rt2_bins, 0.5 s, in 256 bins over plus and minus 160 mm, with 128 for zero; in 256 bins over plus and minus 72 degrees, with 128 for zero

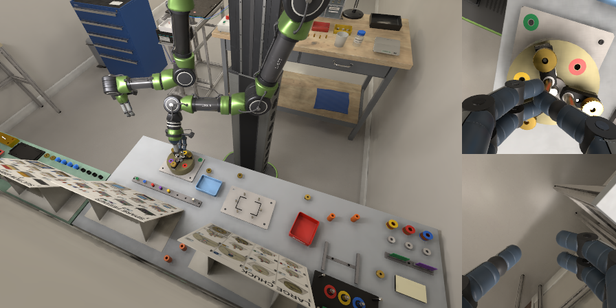R 276 -579 963, -1 0 -100, 64 77 0, 34, tips 0 -26 146, 12 25 147, -12 25 146. L 353 -152 970, -3 -1 -100, 95 31 -3, 0, tips 0 3 143, 12 -4 146, -12 -4 146. Base. Camera 762 405 1808, -48 -32 -81, -50 86 -4

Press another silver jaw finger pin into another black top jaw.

0 128 128 128 128 128 128 186 128 128 128 128 128 128 128 128 128 131 129 127 128 128 128 255 128 128 128 128 128 128 128 128 128 128 128 128
